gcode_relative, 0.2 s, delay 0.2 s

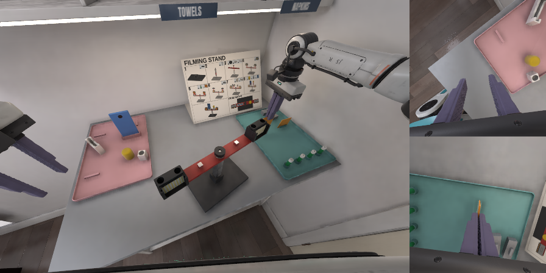R 592 -307 973, 0 0 -100, 95 30 0, 2. L 300 340 1057, 0 0 -100, 98 -19 0, 45. Base. Head -3 48. Camera 149 -4 1350, 67 -3 -74, -5 -100 0

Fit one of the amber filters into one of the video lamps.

T1 G91 G1 X-0.1 Y-0.2 Z1.5 A0.0 B0.0 C0.0 S3.3
